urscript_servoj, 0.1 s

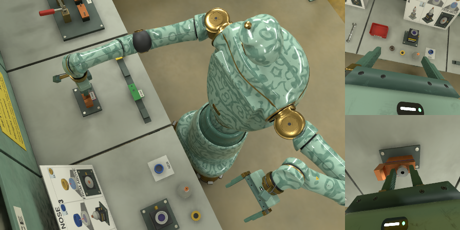R joints 77 24 -36 47 92 -132 -126, 636 -342 102, 0 1 -100, 1 -100 -1, 36. L joints 68 103 -26 139 120 -90 -115, 383 371 327, 65 -2 -76, -8 -100 -4, 110. Torso joints 312. Base. Camera 727 308 1376, -27 -27 -93, -86 50 11
servoj([1.3400, 0.4243, -0.6272, 0.8156, 1.6144, -2.3070, -2.1980]) # right
rq_move(172) # right
servoj([1.1824, 1.7932, -0.4619, 2.4318, 2.0985, -1.5747, -1.9989]) # left
rq_move(0) # left
set_torso([0.312])
set_base([0.000, 0.000, 0.0000])

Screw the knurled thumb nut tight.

servoj([1.3416, 0.4223, -0.6289, 0.8100, 1.6098, -2.3013, -2.0812]) # right
rq_move(220) # right
